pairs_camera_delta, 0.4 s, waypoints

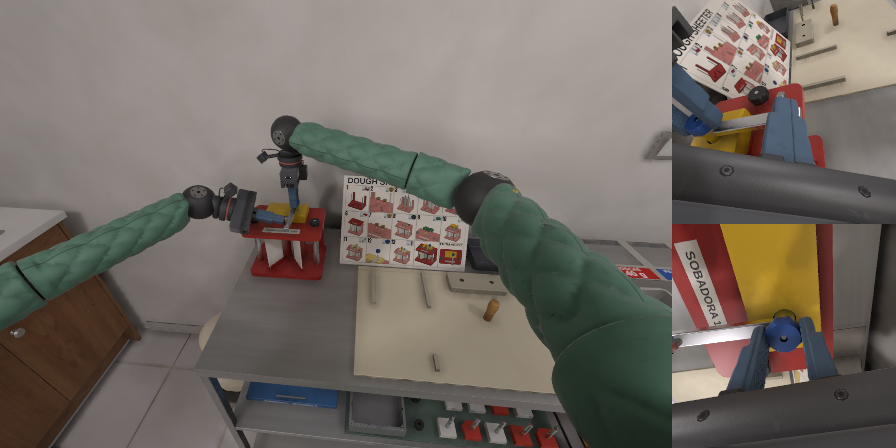R -127 -71 881, 0 81 59, 2 -59 81, 30. L -156 -13 794, 95 21 25, -11 93 -35, 0. Base. Camera 1561, 0 -81 -59

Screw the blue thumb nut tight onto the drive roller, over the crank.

R: position x=+1 y=+0 z=+0 rotation rx=-0.1 ry=+9.3 rz=+6.8 grip=-13 | L: position x=+0 y=+0 z=+0 rotation rx=+0.0 ry=+0.0 rz=+0.1 | base forward=+0 left=+0 turn_left=+0.0
